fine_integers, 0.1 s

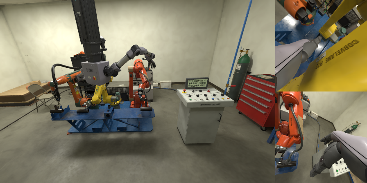R 593 -425 1381, 0 0 -100, 100 0 0, 96, tips 15 -12 123, 26 105 124, 5 106 125, -16 106 122, -40 102 103. L 452 619 1014, 49 -73 -47, -18 -62 77, 26, tips 55 -104 75, 30 -140 101, 5 -150 106, -20 -145 98, -44 -122 85. Base. Camera -887 -1141 1744, 77 50 -40, 52 -85 -5
59258,-42459,138111,22215,22205,4,9600,1501,-1204,12307,2592,10543,12444,500,10634,12532,-1610,10618,12174,-3972,10202,10318,45190,61932,101373,21299,790,6780,2627,5547,-10386,7470,2990,-14028,10082,500,-14997,10640,-2009,-14454,9763,-4432,-12223,8519,0,0,0

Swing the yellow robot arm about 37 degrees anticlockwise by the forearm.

59267,-42471,138124,22214,22203,5,9600,1499,-1201,12307,2591,10539,12445,500,10631,12533,-1610,10615,12175,-3972,10200,10320,44731,60876,100679,20965,985,6611,2646,5528,-10393,7473,2988,-14313,9700,500,-15319,10215,-2051,-14444,9783,-4397,-12237,8510,2,-4,-1
